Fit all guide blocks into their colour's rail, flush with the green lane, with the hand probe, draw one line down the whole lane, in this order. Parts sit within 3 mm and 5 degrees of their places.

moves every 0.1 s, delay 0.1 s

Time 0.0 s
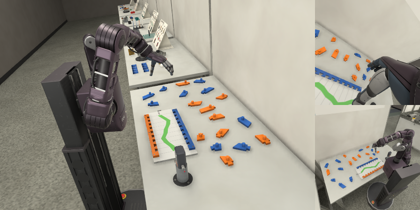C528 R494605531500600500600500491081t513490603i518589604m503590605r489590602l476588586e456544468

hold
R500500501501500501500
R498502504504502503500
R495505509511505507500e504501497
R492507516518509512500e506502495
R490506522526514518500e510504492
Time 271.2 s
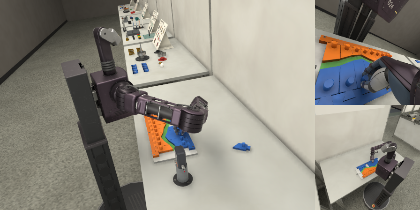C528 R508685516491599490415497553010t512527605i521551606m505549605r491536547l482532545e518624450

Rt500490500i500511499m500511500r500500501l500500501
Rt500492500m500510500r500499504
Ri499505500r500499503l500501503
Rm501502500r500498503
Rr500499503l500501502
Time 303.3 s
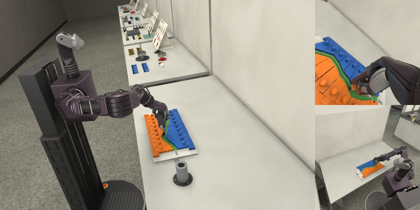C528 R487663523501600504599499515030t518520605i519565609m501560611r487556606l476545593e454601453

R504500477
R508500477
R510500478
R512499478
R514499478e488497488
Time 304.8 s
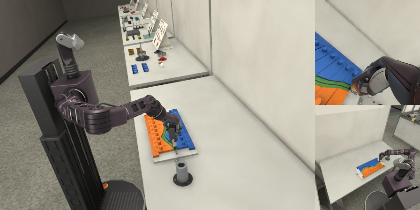C528 R500663491500600504599500515030t518520605i519566609m501560611r487555606l475545593e437602433

R499481501e497489500
R499478502e497486501
R499484502
R499492501
hold
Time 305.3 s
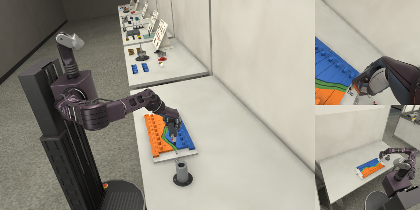C528 R500655491500600504599499515030t518520605i519566609m501560611r487555606l475545593e436598433

hold
hold
hold
R499499502
R499499503
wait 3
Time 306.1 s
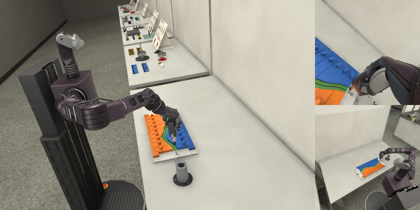C528 R500655491500600504599499515030t518520605i519566609m501560611r487555606l475545593e436598433

R500484498500499500500
R500469494499498500500
R500459482499496500500
R500461469499494500500
R502470457500491500500
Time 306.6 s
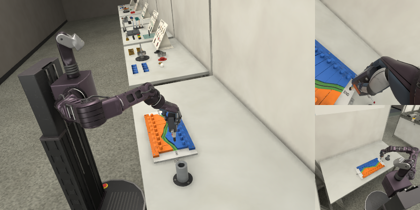C528 R500646488500600503598500518030t518520605i519566609m501560611r487555606l475545593e432594431

R503481450500490500500
R504491446499489501500e478509486
R504497446499489500500e482509489
R503501447499488500500
R502508450498489500500
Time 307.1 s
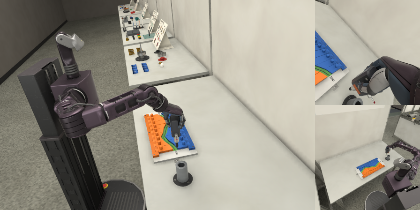C528 R502637465499600503595500532030t518520605i519566609m501560611r487555606l475545593e421597424

R502525464498492500500
R501540483499496500500
R500544496
R499538500
R499529501e499508499
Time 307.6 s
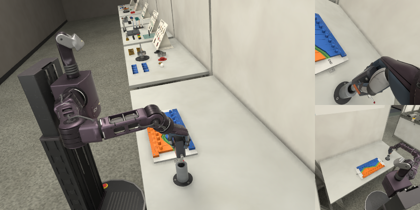C528 R504651447498600502590501545030t518520605i519566609m501560611r487555606l475545593e419605422

R499520502e501504500
R499512502e501503500
R499508502e501503500
R499506501
R499503501
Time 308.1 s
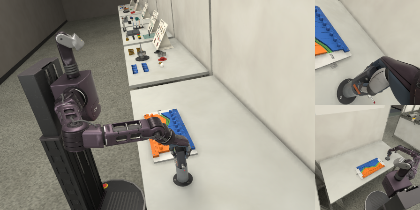C528 R503662447498600502590501545030t518520605i519566609m501560611r487555606l475545593e420608421

R499501501
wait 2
Rt497515496i500496500m500497499r500498500l503497499
Rt500499500i500499500m500499500r500499500l501500500
Rt500498500i500502500m500502500r500502500l501502500
Rt500496500i500503500m500504499r500504499l501505500
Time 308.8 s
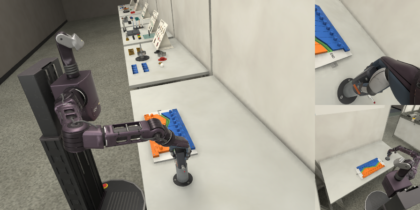C528 R503663447499600502590501545031t518519605i519566609m501560610r487556606l475544593e420609421

Rt498487499i500509499m500516497r501514497l503515500
Rt496475499i499517497m502528494r501527497l506532497
Rt496480499i499518496m502523495r502525498l503535493
Rt496488499i499512497m502511497l501519496
Rm501501500r502506499l499507497
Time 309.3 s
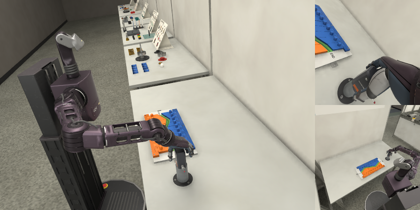C528 R503663447498600501590501545076t515496604i518583606m502586606r488581603l479576591e420609421

Rl499502499
Ri500501499m500498500l499502499
Ri500501500
Rr500499500
hold
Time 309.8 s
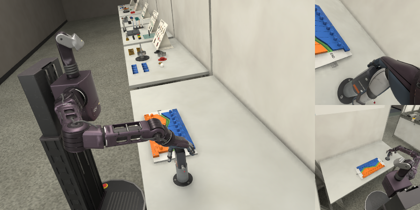C528 R503663447498600502590501545081t513492604i518588604m503586605r490587602l477582589e420609421

Ri500497501
Ri500496501
R499490501
R499475501
R499458501
R499449501
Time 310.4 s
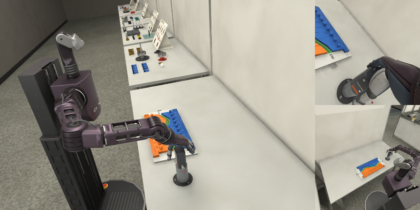C528 R503659447498600501590501545080t513492604i518585605m503586605r490586602l477584588e419607421

R492448500e494482500
R480455499
R471469498
R470485497
R477496498
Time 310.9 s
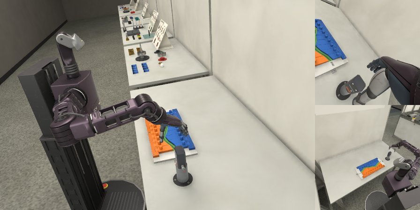C528 R497636446499600501590500544080t513492604i518585605m503586605r490586602l477584588e413601420

hold
hold
hold
hold
hold
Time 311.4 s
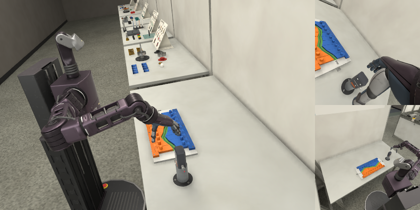C528 R491635445499600501590501544080t513492604i518585605m503586605r490586602l477584588e408603418

hold
hold
hold
hold
hold
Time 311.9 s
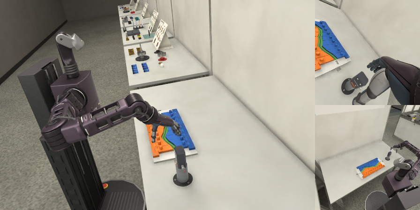C528 R491636445498600501590501545080t513492604i518585605m503586605r490586602l477584588e408603418

R499499501
hold
hold
hold
hold
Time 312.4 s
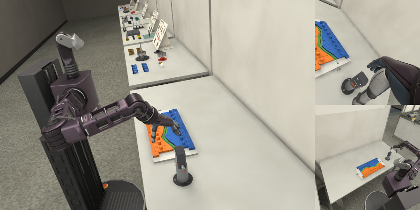C528 R491636445498600501590501545080t513492604i518585605m503586605r490586602l477584588e408603418

done
